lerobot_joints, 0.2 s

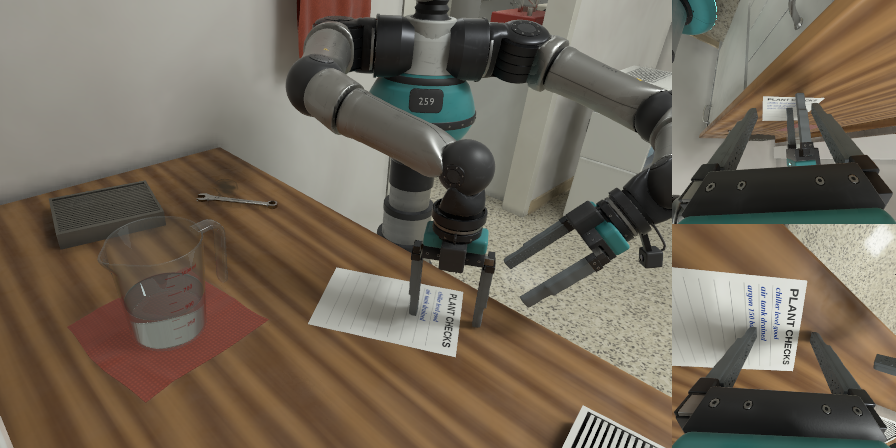R joints 90 10 -101 65 -84 78 -111, 489 6 914, 0 3 -100, 24 97 3, 80. L joints 71 50 -73 82 119 -69 -67, 467 112 965, 1 -71 -70, 100 1 0, 80. Torso joints 251. Camera 1064 -143 1390, -86 -2 -51, -4 100 3
{"right_j1.pos": 90.1, "right_j2.pos": 9.6, "right_j3.pos": -101.4, "right_j4.pos": 64.7, "right_j5.pos": -84.3, "right_j6.pos": 78.3, "right_j7.pos": -111.4, "right_grip.pos": 99, "left_j1.pos": 70.8, "left_j2.pos": 49.9, "left_j3.pos": -73.4, "left_j4.pos": 81.8, "left_j5.pos": 118.7, "left_j6.pos": -68.7, "left_j7.pos": -67.5, "left_grip.pos": 100, "t1.pos": 250.8}

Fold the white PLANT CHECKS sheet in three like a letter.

{"right_j1.pos": 89.9, "right_j2.pos": 10.9, "right_j3.pos": -101.4, "right_j4.pos": 69.0, "right_j5.pos": -84.7, "right_j6.pos": 77.9, "right_j7.pos": -116.0, "right_grip.pos": 100, "left_j1.pos": 70.9, "left_j2.pos": 49.9, "left_j3.pos": -73.4, "left_j4.pos": 81.8, "left_j5.pos": 118.7, "left_j6.pos": -68.7, "left_j7.pos": -67.5, "left_grip.pos": 100, "t1.pos": 250.7}
